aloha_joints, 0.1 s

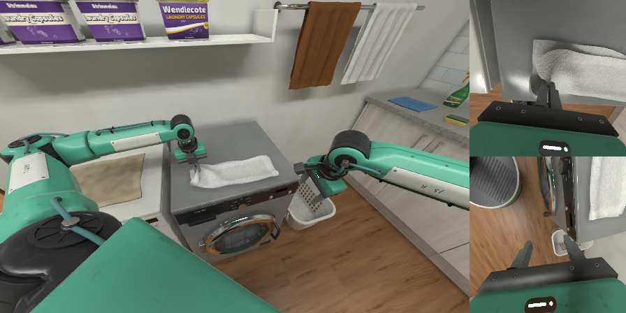R joints 93 29 -92 113 -94 80 -50, 516 -30 993, 12 14 -98, 70 69 18, 65. L joints 56 79 -60 123 84 -86 -95, 457 397 937, 5 -6 -100, 68 -73 8, 4. Torso joints 629. Head 28 42. Camera 129 41 1426, 65 35 -67, 47 -88 0
[0.980, 1.380, -1.044, 2.139, 1.458, -1.502, -1.666, 0.03, 1.622, 0.505, -1.598, 1.980, -1.647, 1.402, -0.868, 0.59, 0.629, 0.489, 0.734]

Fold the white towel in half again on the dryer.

[0.904, 1.461, -1.072, 2.148, 1.442, -1.360, -1.723, 0.00, 1.622, 0.505, -1.599, 1.979, -1.647, 1.402, -0.869, 0.59, 0.629, 0.489, 0.735]
